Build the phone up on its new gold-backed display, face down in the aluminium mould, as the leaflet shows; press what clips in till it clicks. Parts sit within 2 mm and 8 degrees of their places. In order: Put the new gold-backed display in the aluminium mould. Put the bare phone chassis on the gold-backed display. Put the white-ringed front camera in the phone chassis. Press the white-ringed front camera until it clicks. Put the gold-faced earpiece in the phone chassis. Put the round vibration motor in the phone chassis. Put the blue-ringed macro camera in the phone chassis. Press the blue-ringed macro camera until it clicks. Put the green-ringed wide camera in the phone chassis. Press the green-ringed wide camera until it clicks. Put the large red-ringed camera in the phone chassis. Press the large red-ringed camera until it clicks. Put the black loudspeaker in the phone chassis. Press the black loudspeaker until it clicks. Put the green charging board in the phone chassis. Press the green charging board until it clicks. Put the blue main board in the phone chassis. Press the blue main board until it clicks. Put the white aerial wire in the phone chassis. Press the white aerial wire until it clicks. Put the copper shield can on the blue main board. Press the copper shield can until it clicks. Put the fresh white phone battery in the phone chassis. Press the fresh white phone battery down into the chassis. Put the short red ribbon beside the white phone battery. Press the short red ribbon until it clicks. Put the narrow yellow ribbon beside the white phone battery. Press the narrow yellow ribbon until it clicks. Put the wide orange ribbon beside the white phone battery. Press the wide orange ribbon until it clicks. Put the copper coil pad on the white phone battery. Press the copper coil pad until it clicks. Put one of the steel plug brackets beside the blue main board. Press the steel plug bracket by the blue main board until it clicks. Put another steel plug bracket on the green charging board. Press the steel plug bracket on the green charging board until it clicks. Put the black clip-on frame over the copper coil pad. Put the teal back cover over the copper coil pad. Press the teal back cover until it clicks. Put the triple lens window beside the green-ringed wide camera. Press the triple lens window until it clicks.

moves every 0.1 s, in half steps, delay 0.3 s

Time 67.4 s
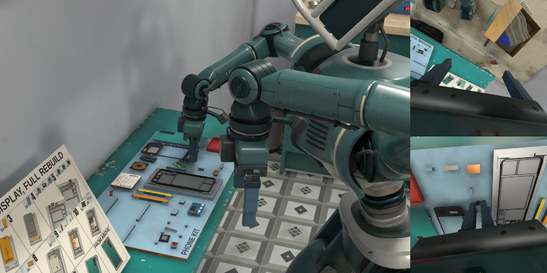C525 R498700634500600501488501401011e556623679 L523635472500600500508500400110e582575425

R463512478501512502500
R477514486501508502500
R490508495500506500500
R497502499
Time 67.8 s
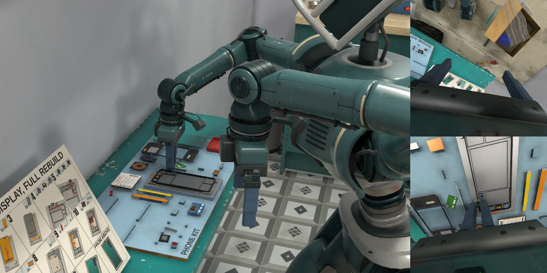C525 R484701626500600500476500403011e541625672 L523635472499600500508500400110e582575425

hold
hold
R500504500
R500508500498498501500
R500508500
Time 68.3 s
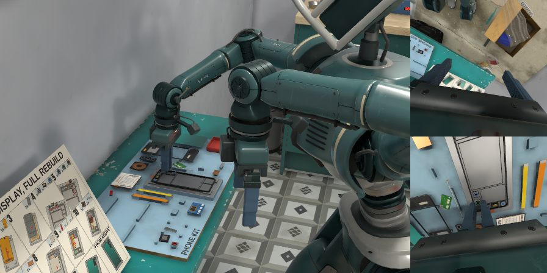C525 R482703625500600501472501404011e537626670 L523635472500600500508500400110e582575425

R501508502
hold
R500504500500500500505
hold
